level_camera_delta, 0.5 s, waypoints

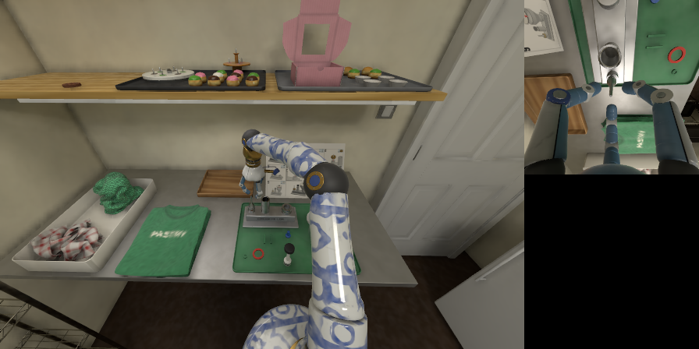R -33 542 598, 1 100 3, -56 3 -83, 37, tips 0 -26 146, 23 13 147, -23 13 146. Base. Camera 721, 0 60 80, 100 0 0

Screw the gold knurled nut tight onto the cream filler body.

R613494452498541502501t500500500i499501500m500499500 B500500500
